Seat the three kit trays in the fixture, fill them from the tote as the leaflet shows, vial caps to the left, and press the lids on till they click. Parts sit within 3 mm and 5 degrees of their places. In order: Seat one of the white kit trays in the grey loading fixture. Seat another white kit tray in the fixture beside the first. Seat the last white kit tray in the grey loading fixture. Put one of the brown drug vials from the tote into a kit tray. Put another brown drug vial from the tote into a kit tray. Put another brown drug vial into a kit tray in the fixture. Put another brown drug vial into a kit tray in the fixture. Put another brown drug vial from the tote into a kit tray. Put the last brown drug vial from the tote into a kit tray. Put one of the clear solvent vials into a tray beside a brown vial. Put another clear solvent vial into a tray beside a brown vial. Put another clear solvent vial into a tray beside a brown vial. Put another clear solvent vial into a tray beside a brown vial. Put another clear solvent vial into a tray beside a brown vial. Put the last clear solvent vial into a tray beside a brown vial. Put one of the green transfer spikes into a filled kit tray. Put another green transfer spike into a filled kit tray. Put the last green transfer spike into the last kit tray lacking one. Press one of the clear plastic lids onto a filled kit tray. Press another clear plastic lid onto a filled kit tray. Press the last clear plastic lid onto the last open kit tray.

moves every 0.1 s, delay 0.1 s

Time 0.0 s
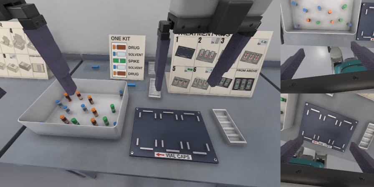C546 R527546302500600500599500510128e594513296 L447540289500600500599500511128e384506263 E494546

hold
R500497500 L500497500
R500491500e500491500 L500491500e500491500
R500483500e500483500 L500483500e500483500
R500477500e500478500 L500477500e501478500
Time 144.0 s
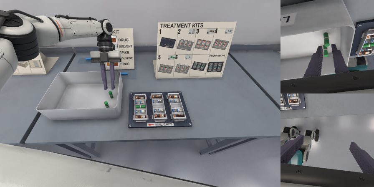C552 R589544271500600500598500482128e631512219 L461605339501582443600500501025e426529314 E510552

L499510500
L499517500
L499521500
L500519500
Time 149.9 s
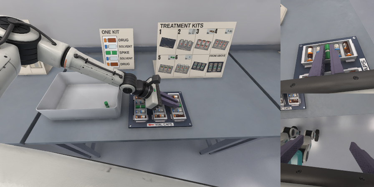C552 R589545271500600500598500482128e631512219 L544613321583556502502500400013e426532314 E510552

L500487498500499500500
L497483497499497503500
Re500501500 L491482500499493506500e475520494
L489480502500491506500
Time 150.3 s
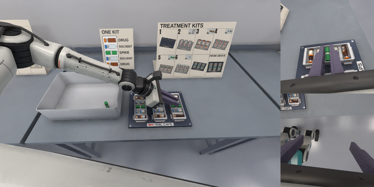C552 R589545271500600500598500482128e631512219 L543607320581559504505499400013e422534313 E510552

L486480502499489508500
L479479501497483513500
L471479501496476517500
L468481501494474518500
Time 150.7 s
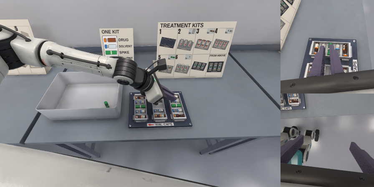C552 R589544271500600500598500482128e631512219 L536599321570569516523499403013e415535311 E510552

L468485500491474518500
L468489499489474518500e520467501
L468491499487475517512e519470499
L468492500486475515500
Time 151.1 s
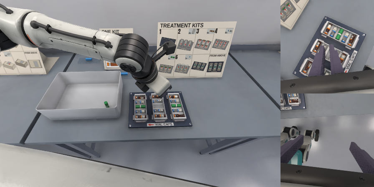C552 R589544271500600500598500482128e631512219 L520591322536589529563500423013e421522312 E510552

L468493500485474514500
L468494499483474512500
L468495499482474510500
L468496500481474509500
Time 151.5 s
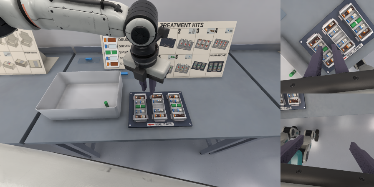C552 R589544271500600500598500482128e631512219 L506587322509598515588499453025e425515311 E510552

L469497500481475507500
L468499500481475505500
L468500501481475503500e480507497
L468501501480474501500
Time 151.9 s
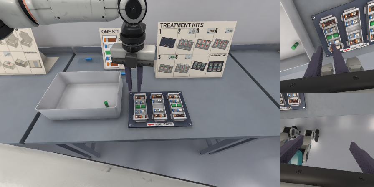C552 R589544271500600500598500482128e631512219 L494586322499600491599500486025e421517311 E510552

L468502500480474499500
L468504500481475497500
L468505500482475495500
L468508500482475493500
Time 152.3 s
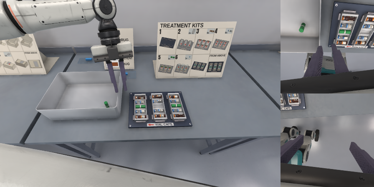C552 R589544271500600500598500482128e631512219 L478588322513591460595500530025e408523308 E510552

L469511500483475491500
L469515501484474490500
L470521501485476489500e465518474
L475528500488480489500e473517476
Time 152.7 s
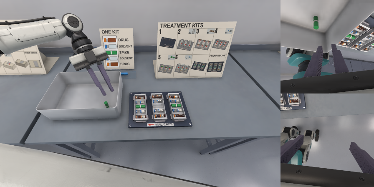C552 R589544271500600500598500482128e631512219 L464593322543575449576500565025e391533299 E510552

L482529501492485492500e482517482
L490523500496492496500
L497515500
L500507500
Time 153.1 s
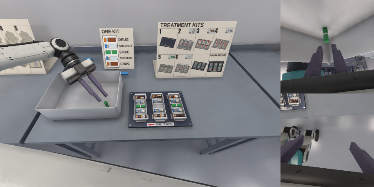C552 R589544271500600500598500482128e631512219 L457604322560564452563500578025e383539291 E510552

hold
hold
hold
L500504500
L500510499
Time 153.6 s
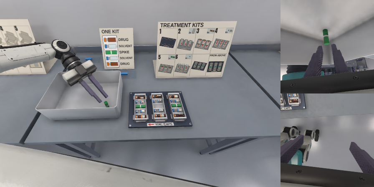C552 R589544271500600500598500482128e631512219 L457605322559564452563500577025e383540291 E510552

L500517499
L499522499
L499519499
L500513500500500500484
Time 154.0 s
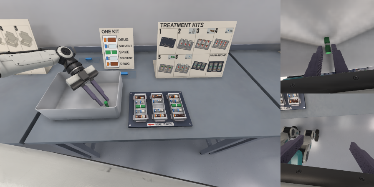C552 R589544271500600500598500482128e631512219 L457613322559564451563500577025e384543292 E510552

L501506500
L501502500
L500500501
hold
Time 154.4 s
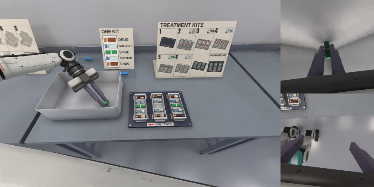C552 R589544271500600500598500482128e631512219 L457615322559564451563500577015e385544292 E510552

hold
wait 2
L500493500
L500485500
L503473500501503501500
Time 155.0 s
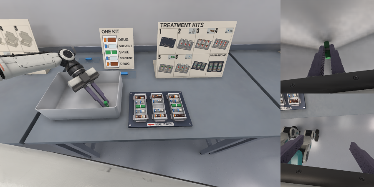C552 R589544271500600500598500482128e631512219 L457614322559564451563500577015e385544292 E510552

L506462499503507503500
L513455499506514507500e511476512
L520455499509520509500e524472522
L524463500512525510500e533471526
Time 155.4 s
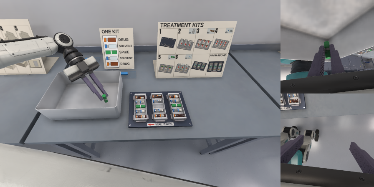C552 R589544271500600500598500482128e631512219 L460599322550570449571499570015e386537294 E510552

L524473499514527509500
L524481499515527508500
L525486499516526506500
L525491499517526504500
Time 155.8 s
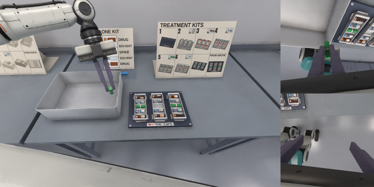C552 R589544271500600500598500482128e631512219 L470586322519585452593500537015e401526304 E510552

L525494500517526502500
L525496500517526501500
L525498500518527499500e520485504
L525500500517527497500
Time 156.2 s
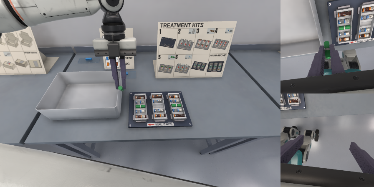C552 R589544271500600500598500482128e631512219 L481583321499596472600500497015e413519309 E510552

L524502500517526495500
L524504499516526493500
L525505499515527492500
L525507500514526491500
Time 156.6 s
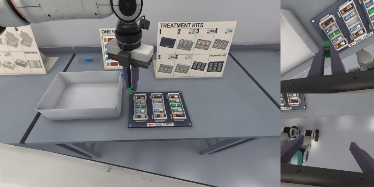C552 R589544271500600500598500482128e631512219 L491583321499600496592500462015e418516310 E510552

L525509500514526489500e492506499
L524511499512527487500
L524512499511527486500
L525514500510526485500
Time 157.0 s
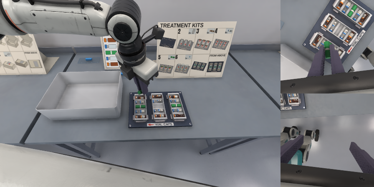C552 R589544271500600500598500482128e631512219 L503588321519597516565500424015e415519310 E510552

L525516500508526485500
L524520500506526484500
L524525500505526483500e484531494
L521530500503522485500
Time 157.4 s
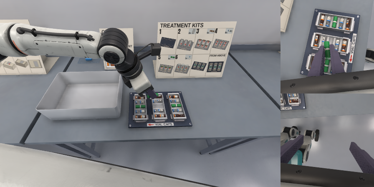C552 R589544271500600500598500482128e631512219 L513593321543589516535500406015e408531308 E510552

L516532500502517488500
L509527500501510493500
L503519500500504497500
L500509500
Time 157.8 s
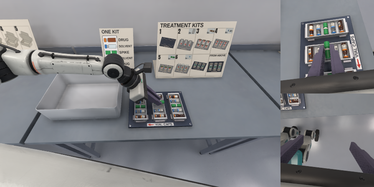C552 R589544271500600500598500482128e631512219 L521606320563577503504500400015e405543307 E510552

hold
hold
hold
L500505501500500500500
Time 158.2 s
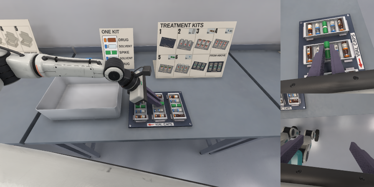C552 R589544271500600500598500482128e631512219 L522609320564576502503500400015e405545307 E510552

L499509501500500499500
L499509500
L500506500500500500514
L501503500500500500503
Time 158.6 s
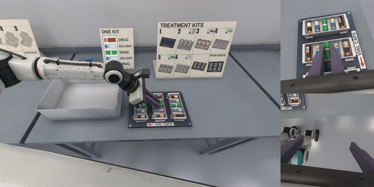C552 R589544271500600500598500482128e631512219 L521613321565576502503500400015e405547306 E510552

hold
hold
L499501500500500501490
L500500500
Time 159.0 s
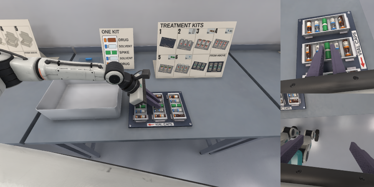C552 R589544271500600500598500482128e631512219 L522613321565576502503500400018e405547306 E510552

hold
hold
hold
L500493500
L499486500500502500500
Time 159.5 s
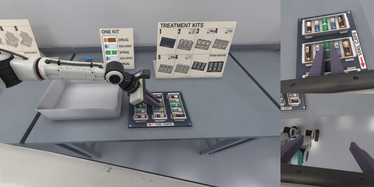C552 R589544271500600500598500482128e631512219 L522613321565576502503500400013e405547306 E510552

L495480502500509504500
L490475503501518508500
L488471503502525510500
L486471502502528512500
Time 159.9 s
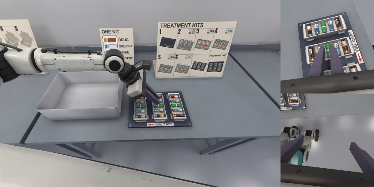C552 R589544271500600500598500482128e631512219 L519605322560580494489501401013e407542307 E510552

L486472502503529512500e526477511
L485474503505529512500e527477509
L485477504507529511500e527477507
L485480503508529510500
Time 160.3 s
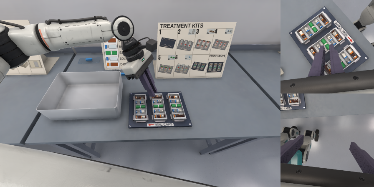C552 R589545271500600500598500482128e631512219 L514594322542588478453500412013e417533312 E510552

L487485503508526509500
L489491503507522507500
L492500502505515504500
L495505502503508502500
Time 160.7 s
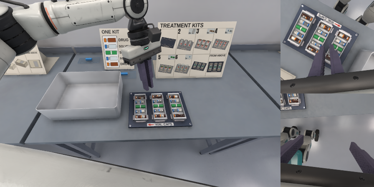C552 R589544271500600500598500482128e631512219 L507586324517596476419500442013e426526313 E510552

hold
L500502500
hold
hold
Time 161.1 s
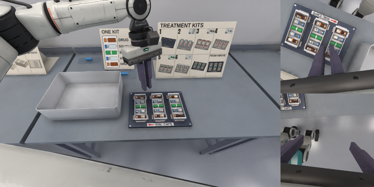C552 R589544271500600500598500482128e631512219 L506587324513597478415500448013e426526313 E510552

L499497499500498500487
L499495497499495499500
L499498493498489498500
L499505489497482497500
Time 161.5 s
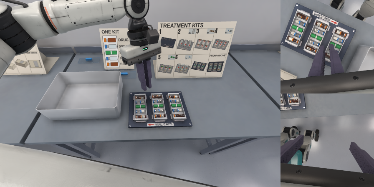C552 R589544271500600500598500482128e631512219 L506586323516596478418500443013e425526313 E510552

L498512487496477496500e473506494
L497518484495473495500e467507491
L497522483495472494500
L497524483496471493500
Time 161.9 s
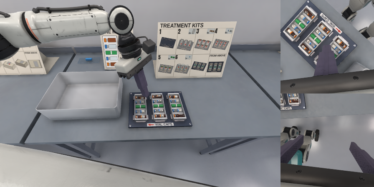C552 R589544271500600500598500482128e631512219 L505592317530594481444501417000e414528311 E510552

L497526484497471493500
L497528483497472493500
L497527485498475494500
L498524488499480495500
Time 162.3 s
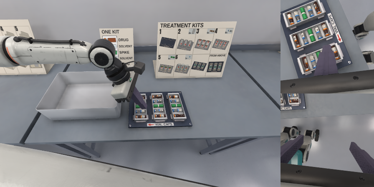C552 R589544271500600500598500482128e631512219 L503604310545589493484500401000e400535305 E510552

L499518492499487496500
L499513495499492498500
L499507498
hold
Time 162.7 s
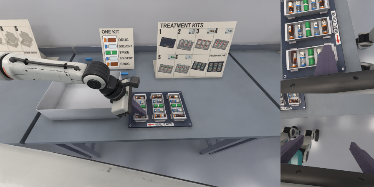C552 R589544271500600500598500482128e631512219 L503611306550587501502500400000e395540301 E510552

hold
L501503500
L501505501e503498502
L501505500e500499501
L501503500
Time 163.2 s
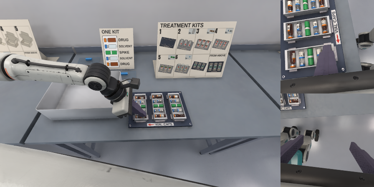C552 R589544271500600500598500482128e631512219 L503612307550587501502500400000e396540302 E510552

L500502500
L500502500
L500502501
L500502503
